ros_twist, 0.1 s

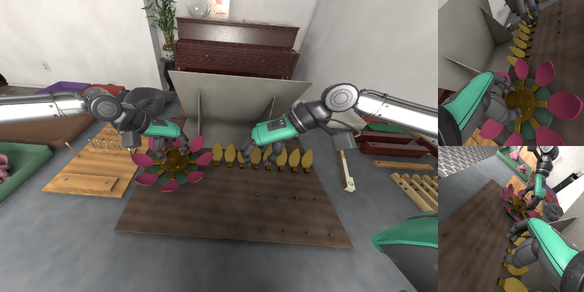R 384 -226 117, 0 0 -100, 40 91 0, 33, tips 15 23 125, 24 71 126, 6 71 125, -10 40 66, -21 40 59. L 501 0 79, 0 0 -100, -33 94 0, 38, tips 16 -19 124, 23 -72 125, 6 -73 125, -11 -43 56, -22 -42 51. Base. Camera 173 -27 428, 66 -25 -70, -29 -95 6

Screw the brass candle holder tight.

right_twist: {linear: {x: 0.000, y: 0.000, z: 0.000}, angular: {x: 0.00, y: 0.00, z: 0.00}}
right_gripper: {position: 0.033}
right_thumb: {thumb_x: 0.000, thumb_y: 0.000, thumb_z: 0.000}
right_index: {index_x: 0.000, index_y: 0.000, index_z: 0.000}
right_middle: {middle_x: 0.000, middle_y: 0.000, middle_z: 0.000}
right_ring: {ring_x: 0.000, ring_y: 0.000, ring_z: 0.000}
right_little: {little_x: 0.000, little_y: 0.000, little_z: 0.000}
left_twist: {linear: {x: -0.001, y: -0.005, z: 0.001}, angular: {x: -0.04, y: -0.03, z: -1.12}}
left_gripper: {position: 0.023}
left_thumb: {thumb_x: -0.008, thumb_y: -0.013, thumb_z: -0.001}
left_index: {index_x: 0.000, index_y: 0.000, index_z: 0.000}
left_middle: {middle_x: 0.003, middle_y: 0.013, middle_z: -0.006}
left_ring: {ring_x: 0.000, ring_y: 0.000, ring_z: 0.000}
left_little: {little_x: 0.000, little_y: 0.000, little_z: 0.000}
cmd_vel: {linear: {x: 0.000, y: 0.000}, angular: {z: 0.00}}
